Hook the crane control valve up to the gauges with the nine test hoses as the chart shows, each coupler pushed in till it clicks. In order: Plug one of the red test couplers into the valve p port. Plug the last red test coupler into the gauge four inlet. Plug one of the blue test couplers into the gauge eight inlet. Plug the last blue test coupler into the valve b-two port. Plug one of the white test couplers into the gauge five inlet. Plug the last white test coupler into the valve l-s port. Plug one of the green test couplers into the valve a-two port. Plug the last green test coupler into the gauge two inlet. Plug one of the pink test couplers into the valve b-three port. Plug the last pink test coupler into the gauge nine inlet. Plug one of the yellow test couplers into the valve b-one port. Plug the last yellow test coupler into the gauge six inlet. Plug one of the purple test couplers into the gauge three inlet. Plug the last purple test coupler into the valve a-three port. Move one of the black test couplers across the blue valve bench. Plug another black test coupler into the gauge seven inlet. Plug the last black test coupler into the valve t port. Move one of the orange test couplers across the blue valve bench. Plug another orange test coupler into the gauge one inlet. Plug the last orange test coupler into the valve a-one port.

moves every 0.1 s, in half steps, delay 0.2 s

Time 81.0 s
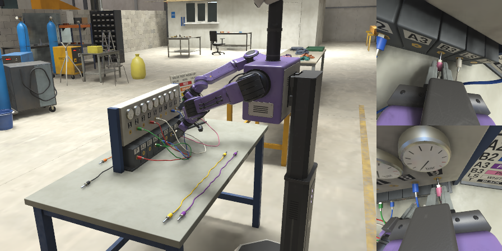C518 R484635758444577531544496590014e594564759 L478669729451573547539470587014e507601622

R491500503 L459500516
R491500503499500502500 L462502515
R488500505 L464500514
R486500506 L472502510
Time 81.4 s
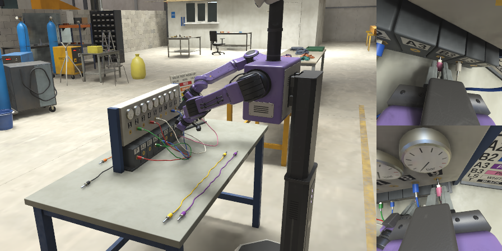C518 R484634758444577531544496590014e594564758 L475669730451574547539470587014e509601623

R478502510
R471502512e483512494
R466502514 L484502503
R463502516 L489502501e501508496
